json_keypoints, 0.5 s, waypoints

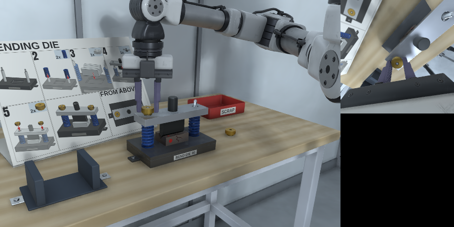R 612 180 848, 0 0 -100, -53 -85 0, 29. Base. Camera 1 538 1061, 78 -54 -31, -56 -83 2
{"arm": {"points": [612.5, 180.2, 968.4, 625.4, 200.8, 848.4, 599.2, 159.5, 848.4]}, "base": [0.0, 0.0, 0.000]}

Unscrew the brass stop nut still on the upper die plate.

{"arm": {"points": [612.4, 180.3, 968.4, 602.9, 195.5, 848.4, 621.7, 164.8, 848.4]}, "base": [0.0, 0.1, 0.000]}
